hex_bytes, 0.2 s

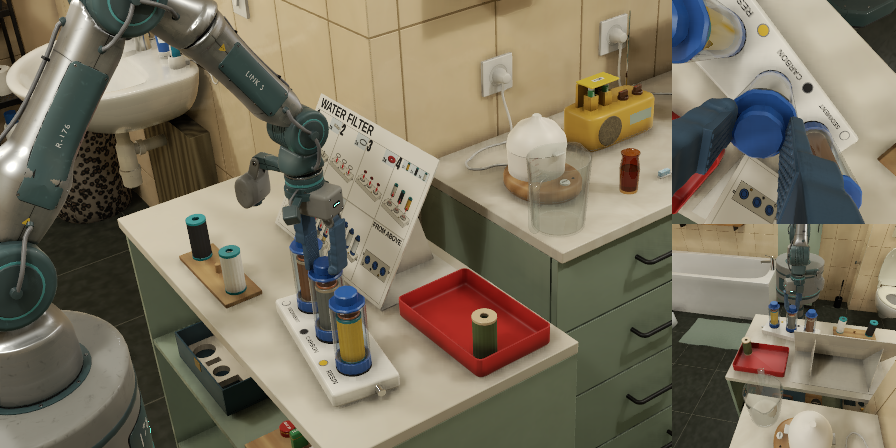R -124 878 1402, 0 100 0, -82 0 57, 37. Base. Camera 1838, -5 50 86, 100 10 0

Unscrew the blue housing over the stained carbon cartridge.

8717FA80B7F980628EFEB800800800
